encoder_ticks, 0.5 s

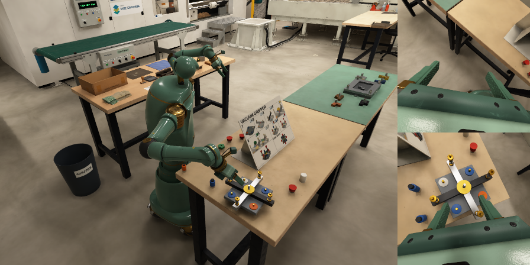R joints 94 107 -75 94 -90 81 -81, 410 -596 160, 54 20 -82, 62 -75 22, 69. L joints 71 123 -36 129 -85 75 -14, 369 435 277, 61 -10 -79, -17 -99 0, 110. Torso joints 256. Base. Camera 346 -1427 953, -9 83 -55, 100 8 -5
3113,3271,1195,3122,1023,2965,1121,69,2861,3447,1643,3514,1082,2896,1894,110,256,0,0,2048

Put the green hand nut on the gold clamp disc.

3072,3342,1240,3216,935,3080,934,69,2860,3446,1643,3513,1082,2896,1894,110,256,0,0,2048
